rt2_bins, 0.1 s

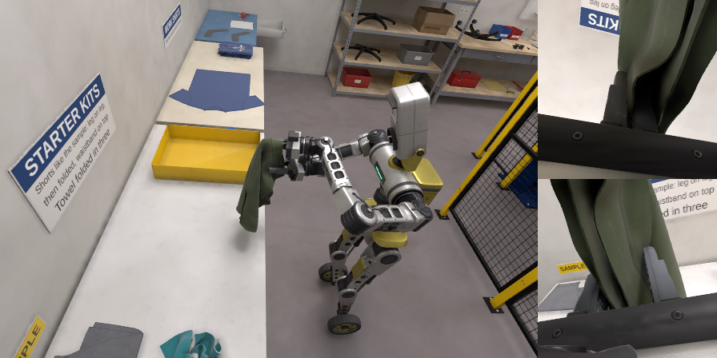R 565 21 1260, 100 8 5, 8 -100 0, 34. L 590 8 1361, 98 -18 -12, 18 98 0, 4. Base. Camera 687 883 2010, -10 -72 -68, -99 4 11

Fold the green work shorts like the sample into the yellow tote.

0 128 127 128 128 128 128 199 128 128 128 128 128 128 244 128 128 128
